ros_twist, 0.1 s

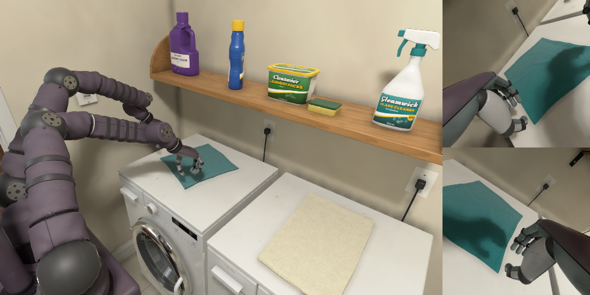R 605 58 86, 0 0 -100, 97 -25 0, 29, tips 15 20 139, 21 65 141, 4 64 140, -12 66 136, -27 68 121. L 679 331 85, 0 0 -100, -91 41 0, 30, tips 15 -20 139, 21 -64 140, 4 -64 140, -12 -65 136, -27 -68 121. Camera 14 -646 721, 66 57 -49, 66 -75 1

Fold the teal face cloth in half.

right_twist: {linear: {x: 0.004, y: 0.012, z: -0.044}, angular: {x: 0.00, y: 0.00, z: 0.00}}
right_gripper: {position: 0.029}
right_thumb: {thumb_x: 0.000, thumb_y: 0.000, thumb_z: 0.000}
right_index: {index_x: 0.000, index_y: 0.000, index_z: 0.000}
right_middle: {middle_x: 0.000, middle_y: 0.000, middle_z: 0.000}
right_ring: {ring_x: 0.000, ring_y: 0.000, ring_z: 0.000}
right_little: {little_x: 0.000, little_y: 0.000, little_z: 0.000}
left_twist: {linear: {x: 0.003, y: -0.006, z: -0.047}, angular: {x: 0.00, y: 0.00, z: 0.00}}
left_gripper: {position: 0.030}
left_thumb: {thumb_x: 0.000, thumb_y: 0.000, thumb_z: 0.000}
left_index: {index_x: 0.000, index_y: 0.000, index_z: 0.000}
left_middle: {middle_x: 0.000, middle_y: 0.000, middle_z: 0.000}
left_ring: {ring_x: 0.000, ring_y: 0.000, ring_z: 0.000}
left_little: {little_x: 0.000, little_y: 0.000, little_z: 0.000}
